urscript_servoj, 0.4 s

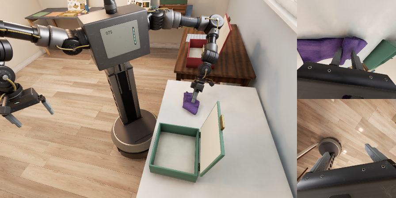R joints -14 124 13 117 -71 27 130, 383 -504 1128, 0 0 -100, 0 -100 0, 110. L joints 71 64 -105 111 -31 -4 -3, 455 295 840, 23 -51 -83, 71 -50 50, 30. Torso joints 774. Base. Camera 970 -265 1581, -65 30 -70, 49 87 -8
servoj([-0.2464, 2.1592, 0.2262, 2.0472, -1.2305, 0.4694, 2.2713]) # right
rq_move(0) # right
servoj([1.2390, 1.1249, -1.8362, 1.9452, -0.5385, -0.0736, -0.0438]) # left
rq_move(186) # left
set_torso([0.774])
set_base([0.000, 0.000, 0.0000])

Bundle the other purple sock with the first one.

servoj([-0.2612, 2.1590, 0.2253, 2.0338, -1.2246, 0.4670, 2.2620]) # right
servoj([1.5088, 0.8826, -1.8610, 1.9509, -1.0035, -0.1228, 0.3299]) # left
rq_move(128) # left
set_torso([0.775])
set_base([0.000, 0.000, -0.0004])
